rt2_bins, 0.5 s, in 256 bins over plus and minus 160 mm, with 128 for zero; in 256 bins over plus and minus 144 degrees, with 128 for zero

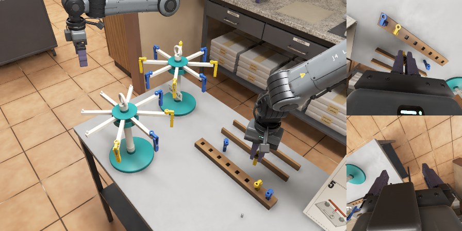R 608 -210 1024, 9 0 -100, 0 -100 0, 94. L 196 427 926, 0 0 -100, 63 -78 0, 12. Base. Camera 643 820 1594, -28 -68 -68, -92 39 0

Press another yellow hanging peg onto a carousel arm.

0 128 128 128 128 128 128 0 160 68 211 128 128 133 255 128 128 128
